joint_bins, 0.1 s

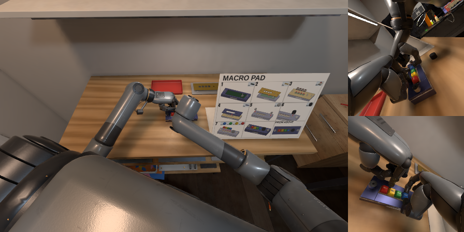R joints 38 11 -67 94 5 -82 69, 505 122 28, 0 0 -100, 99 17 0, 3, tips 17 32 107, 25 58 109, 6 45 63, -14 43 56. L joints -2 23 1 113 74 -71 -54, 504 184 36, 20 -36 -91, -43 80 -41, 0, tips 23 -44 81, 24 -49 124, 6 -44 75, -13 -41 67. Torso joints 633. Head 22 56. Camera 115 27 596, 52 21 -83, 37 -93 0

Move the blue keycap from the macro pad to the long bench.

128 128 129 130 129 125 127 1 128 128 128 128 128 128 128 128 128 128 128 128 128 128 128 128 128 128 128 0 128 128 128 128 128 128 128 128 128 128 128 128 128 128 128
